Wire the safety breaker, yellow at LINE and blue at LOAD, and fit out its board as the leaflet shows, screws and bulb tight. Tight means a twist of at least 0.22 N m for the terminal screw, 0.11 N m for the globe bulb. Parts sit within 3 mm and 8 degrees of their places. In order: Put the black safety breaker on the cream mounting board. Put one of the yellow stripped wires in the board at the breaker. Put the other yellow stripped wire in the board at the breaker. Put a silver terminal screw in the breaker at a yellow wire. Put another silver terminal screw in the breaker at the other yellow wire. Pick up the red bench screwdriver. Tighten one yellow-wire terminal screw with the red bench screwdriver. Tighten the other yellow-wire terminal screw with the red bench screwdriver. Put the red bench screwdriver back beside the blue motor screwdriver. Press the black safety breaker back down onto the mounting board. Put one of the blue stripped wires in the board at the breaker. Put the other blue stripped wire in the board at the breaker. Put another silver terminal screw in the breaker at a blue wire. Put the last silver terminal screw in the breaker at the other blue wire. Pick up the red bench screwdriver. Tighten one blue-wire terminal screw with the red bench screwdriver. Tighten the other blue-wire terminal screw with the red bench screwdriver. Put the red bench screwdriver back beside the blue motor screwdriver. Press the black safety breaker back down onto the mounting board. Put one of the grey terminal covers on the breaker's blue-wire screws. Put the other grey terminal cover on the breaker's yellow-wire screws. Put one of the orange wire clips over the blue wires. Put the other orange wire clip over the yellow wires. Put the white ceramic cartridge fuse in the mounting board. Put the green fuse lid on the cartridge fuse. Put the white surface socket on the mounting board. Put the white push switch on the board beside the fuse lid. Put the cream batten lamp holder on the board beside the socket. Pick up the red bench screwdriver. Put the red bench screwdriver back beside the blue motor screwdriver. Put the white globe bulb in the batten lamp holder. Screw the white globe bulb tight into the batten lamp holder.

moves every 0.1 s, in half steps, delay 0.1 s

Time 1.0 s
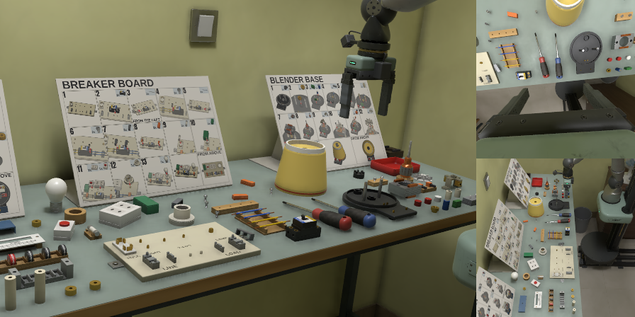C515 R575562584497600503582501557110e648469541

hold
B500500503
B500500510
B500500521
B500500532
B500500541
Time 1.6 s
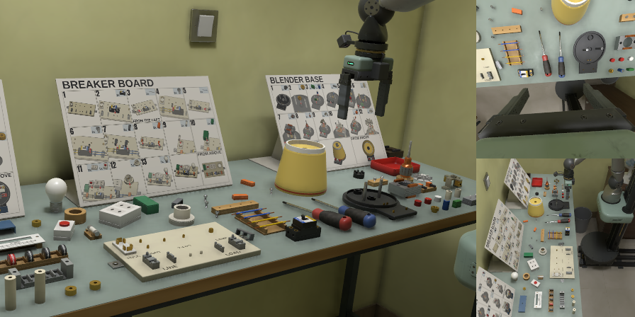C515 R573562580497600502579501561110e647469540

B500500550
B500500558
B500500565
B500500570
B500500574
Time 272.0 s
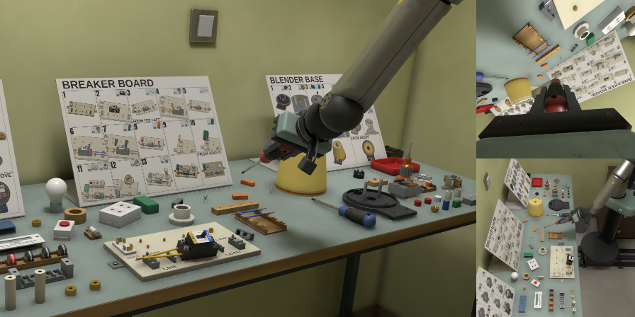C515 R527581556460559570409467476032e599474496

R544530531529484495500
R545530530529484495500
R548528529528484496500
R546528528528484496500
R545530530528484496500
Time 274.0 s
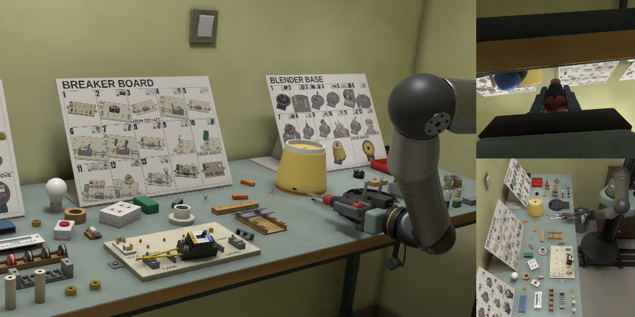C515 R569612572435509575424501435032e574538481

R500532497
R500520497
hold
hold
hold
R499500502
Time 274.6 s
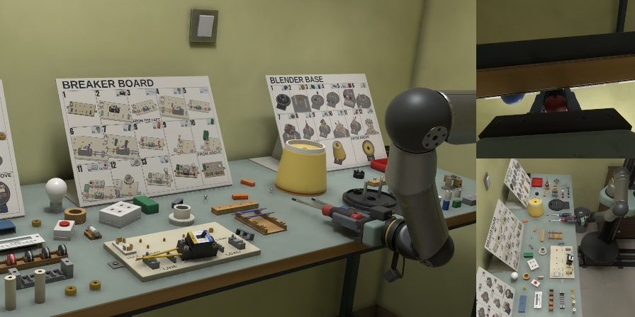C515 R569618571435509576424501435032e573543482

R499508502502500501500
R500512503502498501500
R500510503
R498508503
R496508502
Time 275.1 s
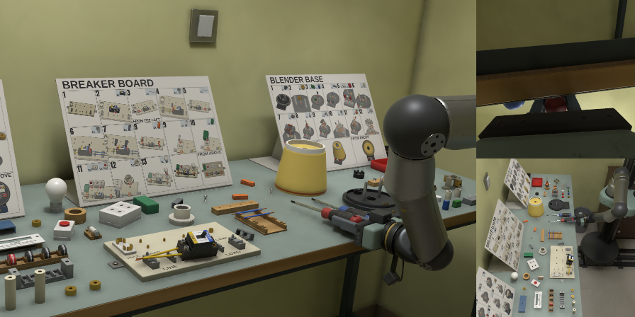C515 R569620572434508575425501434032e573546482

R497506500
R500504500
R500504500
R500504500
R500504500
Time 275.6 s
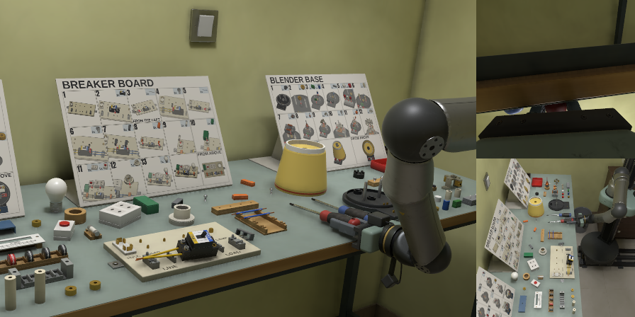C515 R568622572434509575425501434032e573547482

R500504500
R501504498
hold
hold
hold
R500502500500500500514
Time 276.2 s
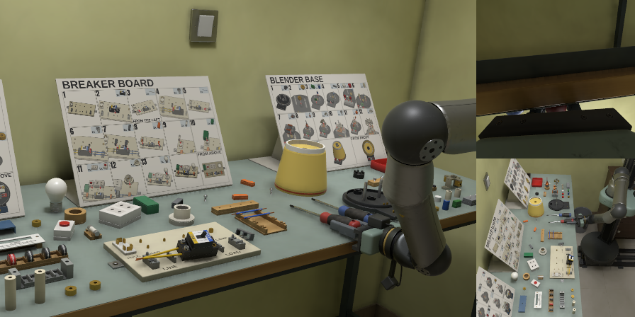C515 R568622572434508575425501434032e573548483

R500502500500500500510
hold
hold
R500490500
R499470502
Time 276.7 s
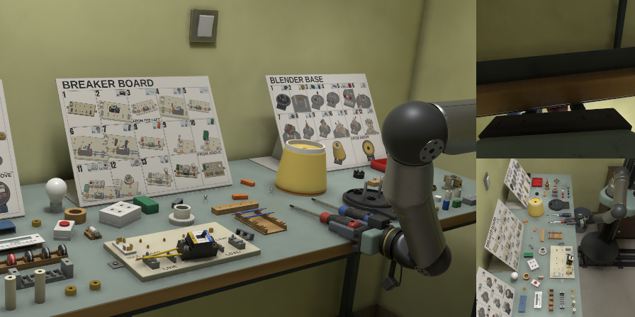C515 R568623572434508575425501434042e573549483

R499452502
R500446500
R500456500
R500478500
hold
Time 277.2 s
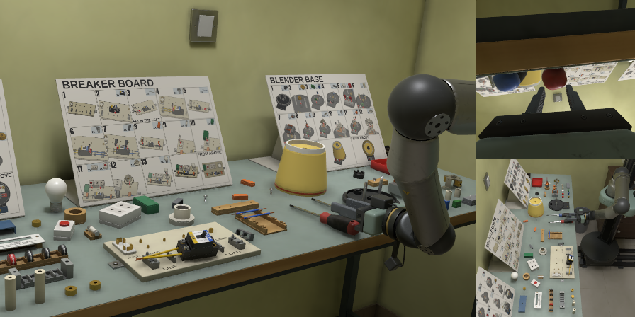C515 R568611572434509575425501434042e574538481

hold
R473490502494506498513
R446480501486514495500
R435474503485516493500
R436474501485516493500
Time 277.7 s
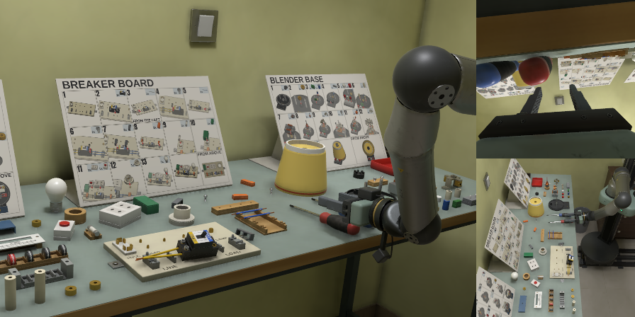C515 R561608572440515578421499439055e574527483

R436474501482516494500
R437476497482516494500
R440482489478516499500
R443488482474516505500
R449490478472516506500
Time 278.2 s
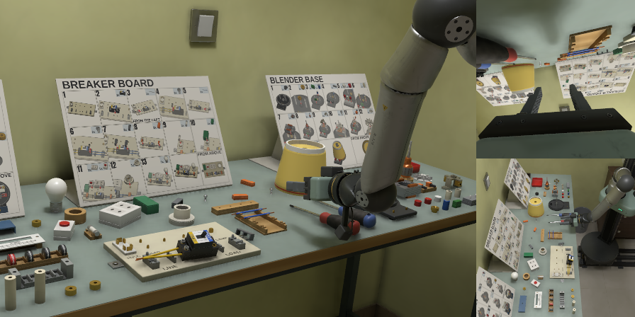C515 R543602571453531582412492453055e580503488

R451492478472516506500
R447494477471516505500
R446494476471516505500
R446490476472516506500
R447488477471516508500
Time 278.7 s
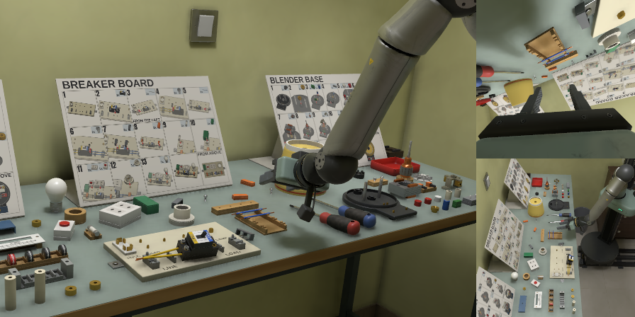C515 R529600564463551578407476472055e584492495

R447490474471516508500
R450494474472516506500
R461498472474518505500
R473502469474522505500
R477504467474524508500
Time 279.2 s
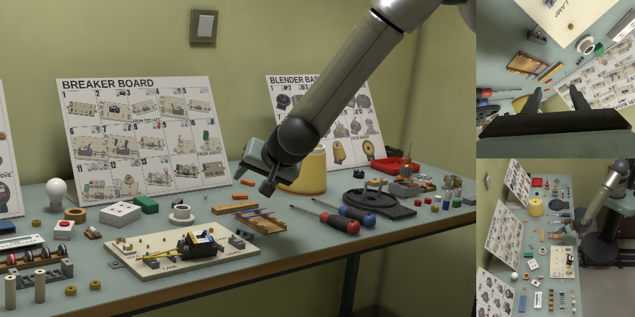C515 R516598556472568568406466496055e585487504

R476504469474522508500
R476504469475522506500
R476502469475524506500
R476504466475524506500
R477502467475522506500
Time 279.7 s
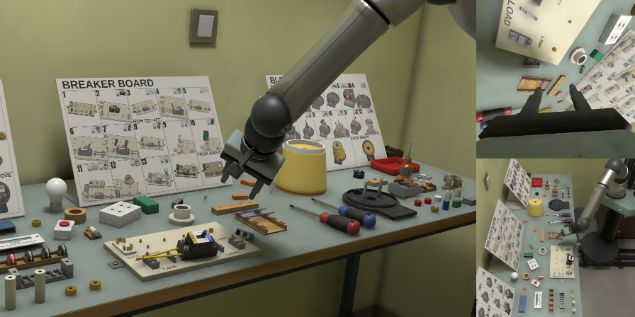C515 R509598547481581555411462526055e583488512

R476502466475522506500
R476502466474524508500
R474504468474524508500
R474506468475522506500
R475508463478522503500
